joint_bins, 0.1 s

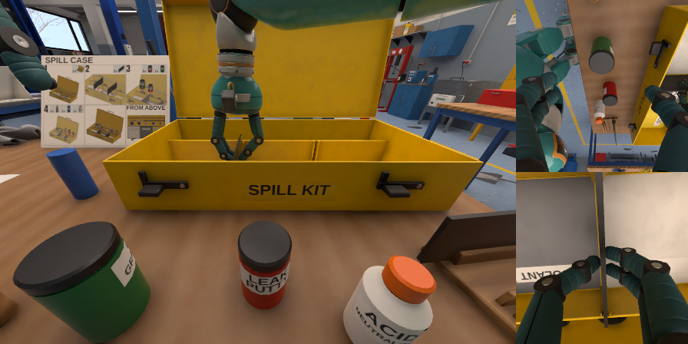R joints 90 17 -68 58 82 -88 -32, 528 42 915, 0 4 -100, 0 100 4, 3, tips 0 -10 145, 12 10 147, -12 10 147. L joints 92 87 -63 137 -63 77 66, 289 179 1069, -2 -26 -97, 100 -9 0, 104, tips 0 62 145, 12 -60 146, -12 -60 146. Torso joints 484. Base. Head 0 30. Camera 198 0 1066, 87 0 -50, 0 -100 0

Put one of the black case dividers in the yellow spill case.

128 128 128 128 128 128 128 18 128 126 127 128 130 127 128 130 127 128 128 128 128 128 128 128 212 128 128 128 128 128 128 128 128 128 128 128 128 128 128 128
